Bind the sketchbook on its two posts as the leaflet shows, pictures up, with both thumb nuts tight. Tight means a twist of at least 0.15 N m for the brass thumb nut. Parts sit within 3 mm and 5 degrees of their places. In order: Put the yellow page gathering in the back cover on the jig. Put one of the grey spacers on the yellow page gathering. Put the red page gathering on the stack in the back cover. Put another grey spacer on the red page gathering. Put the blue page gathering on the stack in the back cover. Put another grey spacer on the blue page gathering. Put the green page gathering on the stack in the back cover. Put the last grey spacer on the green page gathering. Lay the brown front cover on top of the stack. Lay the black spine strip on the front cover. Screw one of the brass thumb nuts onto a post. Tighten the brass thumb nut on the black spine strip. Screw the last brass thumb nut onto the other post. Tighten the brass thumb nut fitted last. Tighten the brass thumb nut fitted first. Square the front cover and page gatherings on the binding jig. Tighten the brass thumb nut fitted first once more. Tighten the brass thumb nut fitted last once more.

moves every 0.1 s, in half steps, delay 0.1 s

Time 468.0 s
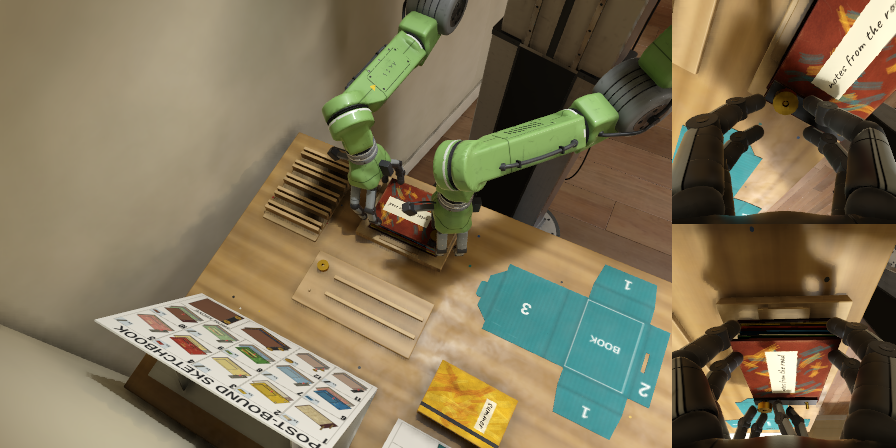C562 R500743388521597487549501587084t518450647i518550647m482556646r482446646e530680458 L531740363499600500497500600036t518526646i518474647m482471647r482529647e603677391

hold
hold
hold
hold
hold
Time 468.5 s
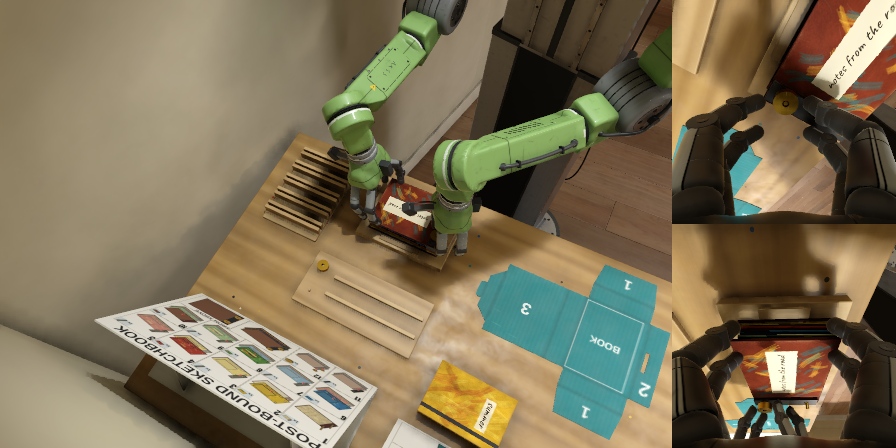C562 R500743388521597487549501587084t518450647i518550647m482556646r482446646e530680458 L531740363499600500497500600036t518526646i518474647m482471647r482529647e603677391

hold
hold
hold
hold
hold
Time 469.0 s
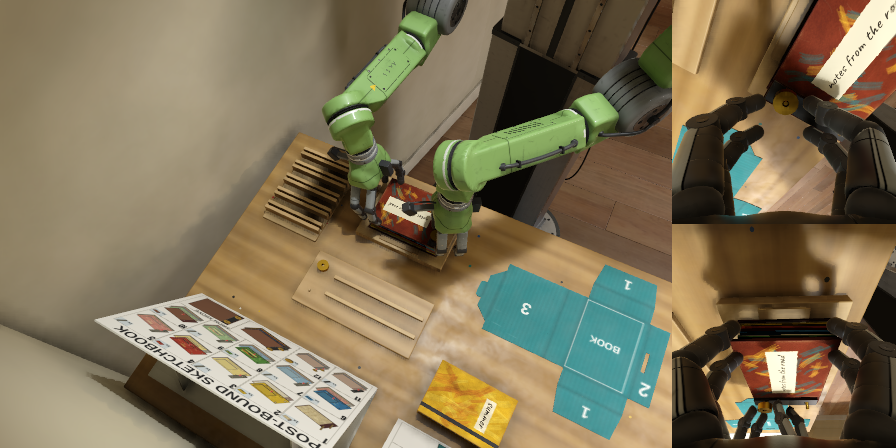C562 R500743388521597487549501587084t518450647i518550647m482556646r482446646e530680458 L531740363499600500497500600036t518526646i518474647m482471647r482529647e603677391

hold
hold
hold
hold
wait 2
